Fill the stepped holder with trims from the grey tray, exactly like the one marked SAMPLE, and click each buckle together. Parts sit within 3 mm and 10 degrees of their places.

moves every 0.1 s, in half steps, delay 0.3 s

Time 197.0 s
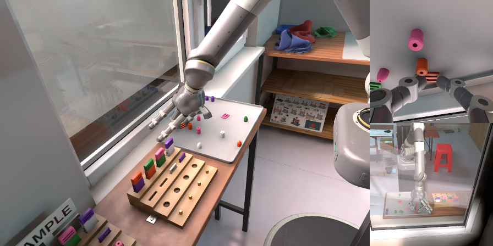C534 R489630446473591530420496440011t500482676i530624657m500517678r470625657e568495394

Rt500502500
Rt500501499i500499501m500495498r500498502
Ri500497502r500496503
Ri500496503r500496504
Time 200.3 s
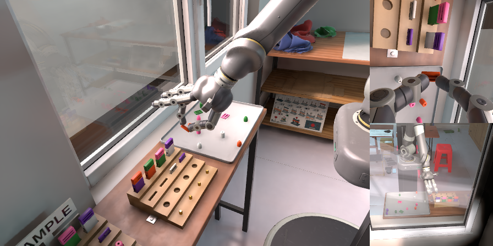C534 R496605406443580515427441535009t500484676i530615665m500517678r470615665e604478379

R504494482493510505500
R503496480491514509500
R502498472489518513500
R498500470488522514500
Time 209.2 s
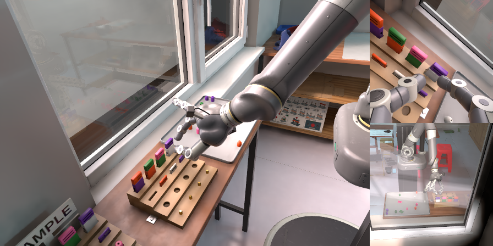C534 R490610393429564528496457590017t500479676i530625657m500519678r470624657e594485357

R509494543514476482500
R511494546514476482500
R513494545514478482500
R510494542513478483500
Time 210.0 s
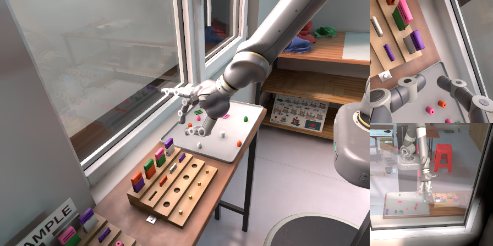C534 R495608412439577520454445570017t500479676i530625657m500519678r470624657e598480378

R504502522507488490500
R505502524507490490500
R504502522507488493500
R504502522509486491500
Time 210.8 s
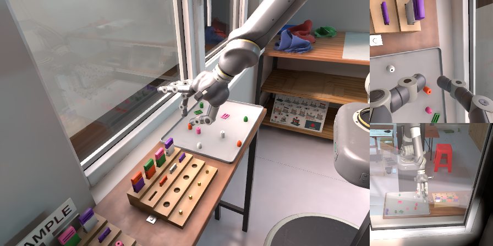C534 R498608423447582519434445551017t500479676i530625657m500519678r470624657e600480390

R508506549514478485500e491506521
R508508546514476482500
R507508544516476481500
R508506549516476484500
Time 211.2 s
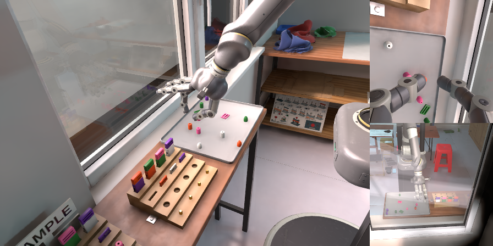C534 R500609433454587519420450533017t500479676i530625657m500519678r470624657e598481396

R508506546516476484500
R507506544514478482500
R504506544514478482500
R504508544517478483500
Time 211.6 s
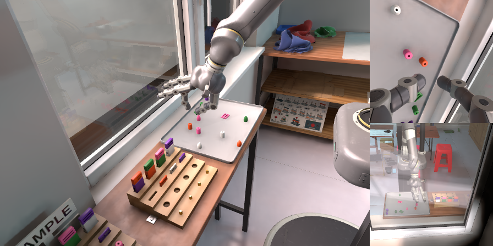C534 R502611443462590521410459511017t500479676i530625657m500519678r470624657e596482401

R505506545517478483500
R505506545516476484500
R508508549516476484500
R507508547514478482500
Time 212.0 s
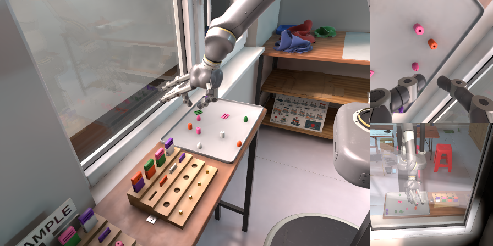C534 R503613453470592526405472490017t500479676i530625657m500519678r470624657e592484405

R504508544514478482500
R506512543516478484500
R507524534513482488500
R507538520509488491500
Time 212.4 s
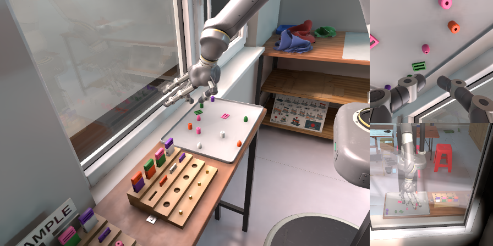C534 R504615464477592531405487470017t500479676i530625657m500519678r470624657e588487409

R503540510505494497500
R501534502
R502520499
hold
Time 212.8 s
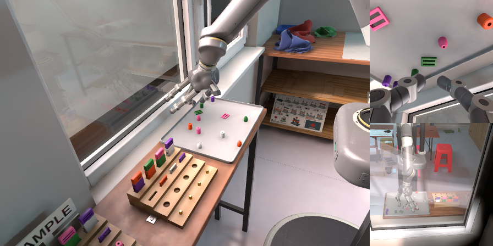C534 R506622469480592535408496460017t500479676i530625657m500519678r470624657e583490411

hold
hold
R498502501502500499500m500499500
R497508502
R498512501
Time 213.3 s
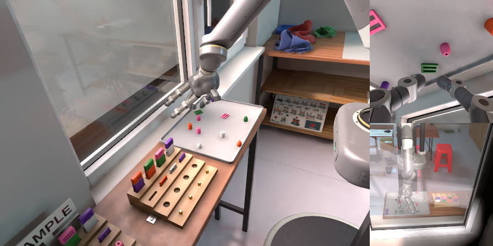C534 R506624469480591535408496460017t500479676i530625657m500519678r470624657e581491411

R498514501
R500514500
R499514498
R502512499
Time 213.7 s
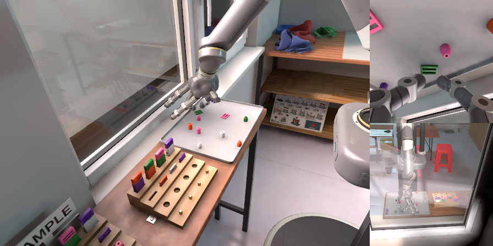C534 R505627469481591536408496460016t500479676i530625657m500518678r470624657e579492411

R500508500
R500504500
hold
hold
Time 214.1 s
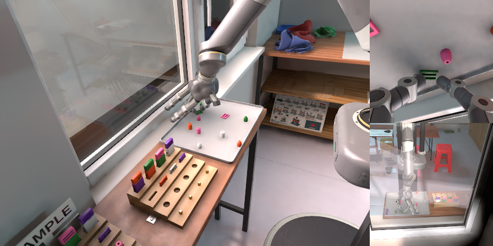C534 R505629469481591536408496460016t500479676i530625657m500518678r470624657e577494411

Rt500503500m500496500
Rt500504500m500495500
Rt500504500
Rt500504500m500495500
Rt500504500m500495500
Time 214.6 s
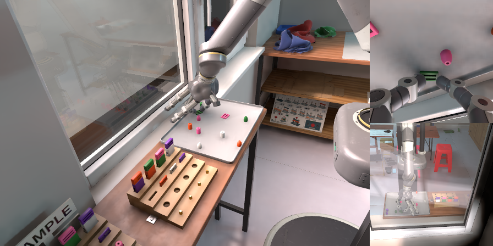C534 R505630469481591536408496460012t500481676i530625657m500516678r470624657e577494411

Rt500501499i500498502m500497498r500498502
Ri500495504m500497498r500496504
Rr500495504
Ri500496503r500493506
Ri500495504
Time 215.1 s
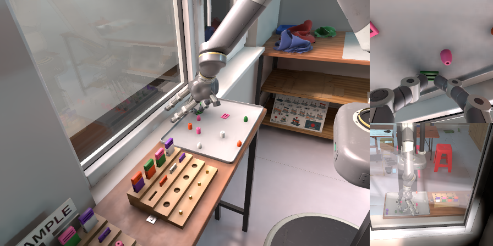C534 R505629469481591536408496460009t500482676i530624657m500514679r470624658e577494411

hold
Ri500496503r500497502
Re493500490
Re486500478
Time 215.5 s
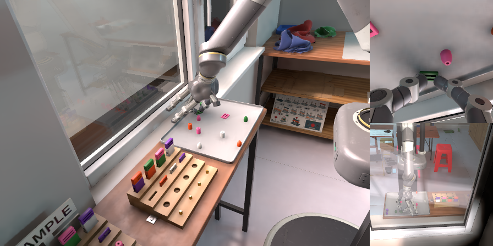C534 R505630469481591536408496460009t500481675i530618662m500514678r470617663e577494411

Re483502473
Re483502473
Re484504474
Re484504474
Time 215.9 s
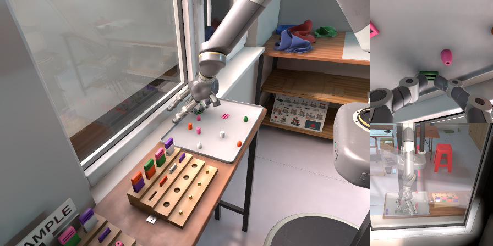C534 R505630469481591536408496460009t500481675i530615665m500514678r470615665e575494408

Re484504474
Re485506476
Re485506476
R500500500e485506476
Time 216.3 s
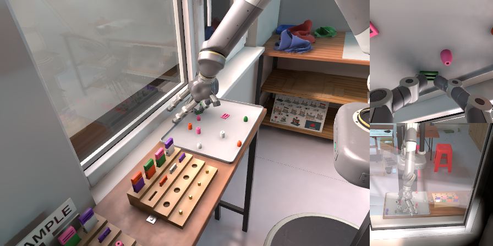C534 R505629469481591536408496460009t500481675i530615665m500514678r470615665e571494402

Re486506478
Re486508478
Re485508476
Re485508476
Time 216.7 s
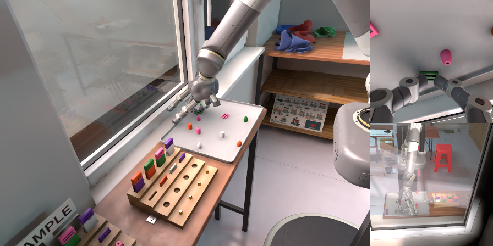C534 R505630469481591536408496460009t500481675i530615665m500514678r470615665e568495397

Re485508476
Re485508476
Re485510476
Re485512476
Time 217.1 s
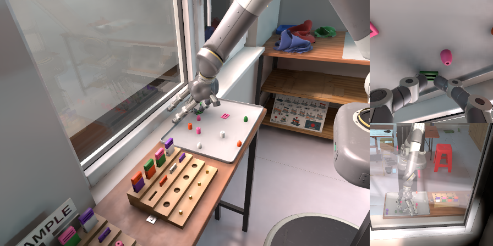C534 R505630469481591536408496460009t500481675i530615665m500514678r470615665e565497392

Re484512474
R500498500e485510476
R500488500e500502486
R500474500e511492492
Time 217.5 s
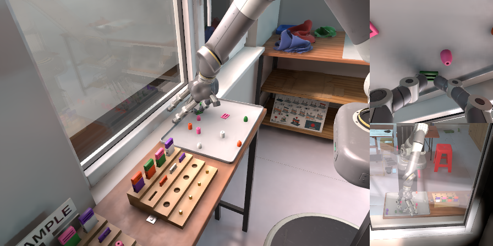C534 R505630469481591536408496460009t500481675i530615665m500514678r470615665e562499386

R500456500498502501500
R498446494497504502500
R499454478493512507500
R499468461489520513500
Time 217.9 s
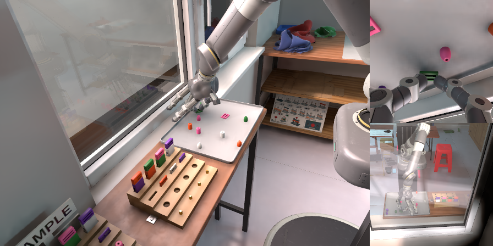C534 R505625469480591536408496460009t500481675i530615665m500514678r470615665e564497383

R499480451488522514500
R499484451486522515500
R501488453486520515500
R501486453486522515500
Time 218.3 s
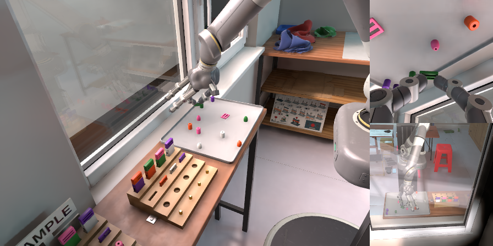C534 R505616463477592533405487471009t500481675i530615665m500514678r470615665e571492379

R499486451486522515500
R499486451486520515500
R499486454487522517500
R501486453487522517500e533486484
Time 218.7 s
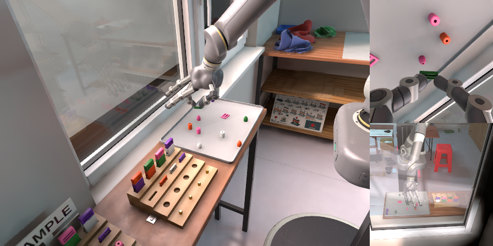C534 R504613450470592527404472492009t500481675i530615665m500514678r470615665e579488376

R501488450486520515500
R499488451486520515500
R499488451486522515500
R498486450486522515500
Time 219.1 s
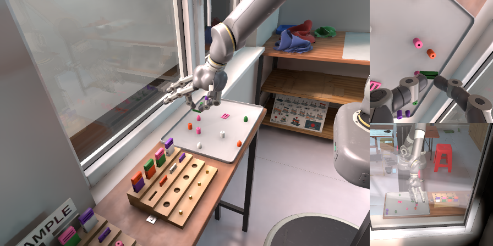C534 R504610441464590524408461508009t500481675i530615665m500514678r470615665e587484373

R498486450486520515500
R498486452486520515500
R498488452486520515500
R497488451487522517500
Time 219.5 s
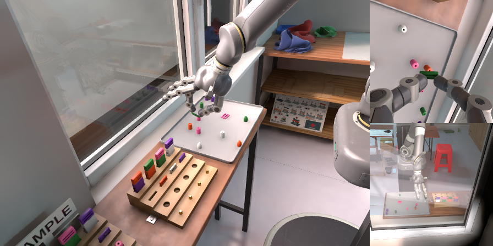C534 R504607429457588521417452528009t500481675i530615665m500514678r470615665e595481371

R498486452487522517500
R499484451486520515500
R499484451486520515500
R498488452488522514500
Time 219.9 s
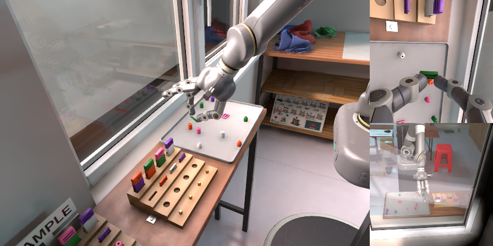C534 R503604419450584520429446546009t500481675i530615665m500514678r470615665e603479370

R492494454489522515500
R486502456487520517500
R481506460487520517500
R479508461487522517500
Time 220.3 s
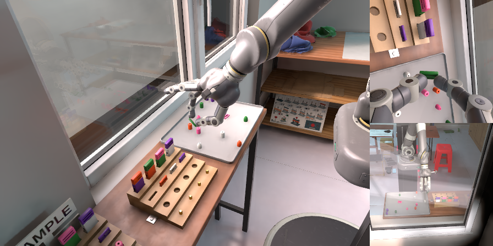C534 R502601408443580521445445563009t500481675i530615665m500514678r470615665e608479365

R479512456486522515500
R480512458486520515500
R482510461487520517500
R482508461487520517500
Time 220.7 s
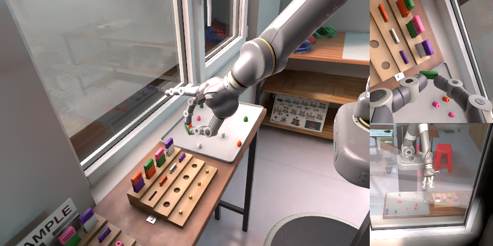C534 R497603397437574524466446578009t500481675i530615665m500514678r470615665e606479366

R481510460487520517500
R478510459487520517500
R477510457487520517500
R480510458486520515500
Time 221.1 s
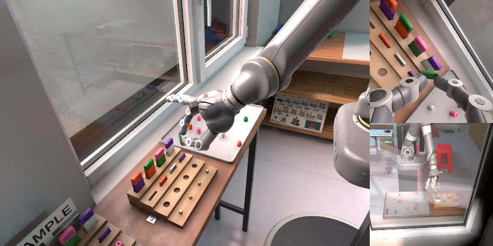C534 R493605390433569527484451586009t500481675i530615665m500514678r470615665e601481362

R480510458486520515500
R478508459487522517500
R479510461487522517500
R479510461487520517500
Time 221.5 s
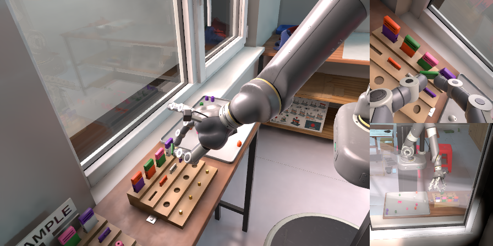C534 R488607381429564531504459591009t500481675i530615665m500514678r470615665e596485353

R479510464487520517500
R478510459487520517500
R477510457489522515500e492536441
R477510457489522515500e494538443
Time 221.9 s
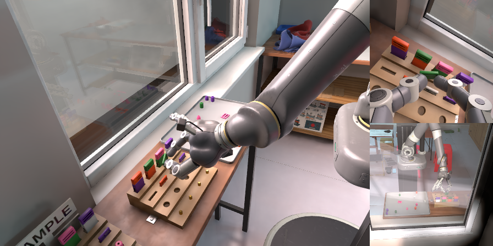C534 R483609372428558537524471592009t500481675i530615665m500514678r470615665e592491342

R478510459487520517500e492536451
R480512462486520515500
R485522469491516511500
R490534475494510509500
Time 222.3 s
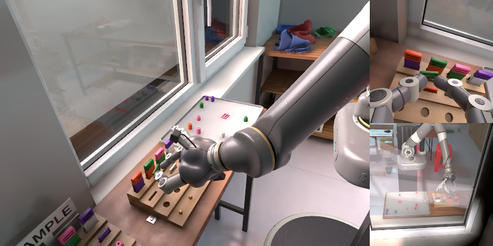C534 R478612363428553544542484589009t500481675i530615665m500514678r470615665e590499330

R493534487496506505500
R499526498
R501514502
hold
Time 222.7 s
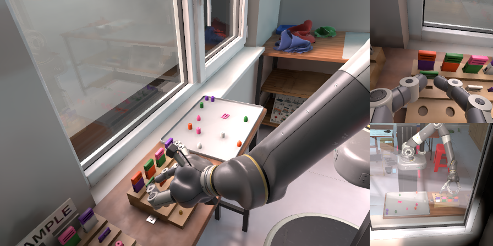C534 R474618357429550549554494584009t500481675i530615665m500514678r470615665e587507322

hold
hold
R501498502498498497500
R501498502497498495500
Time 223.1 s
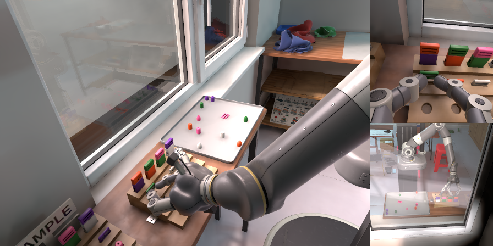C534 R475620357429550549553494584009t500481675i530615665m500514678r470615665e586509321

R501498502495498493500
R500500500491496491500
R500500500491496491500
R501500502493496493500
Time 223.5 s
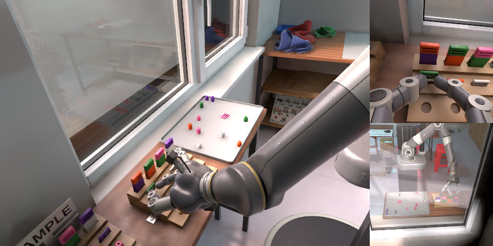C534 R475620357430554547552494585009t500481675i530615665m500514678r470615665e586506324

R500500500494496492500
R500498500495498493500
R501500502
R502502499
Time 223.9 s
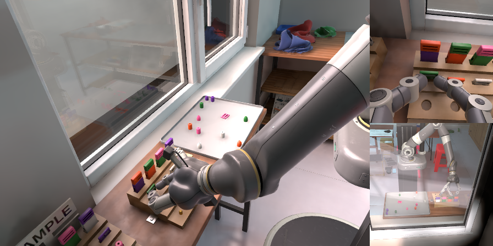C534 R475620357432561541549496587009t500481675i530615665m500514678r470615665e585503329

hold
hold
hold
R500500500
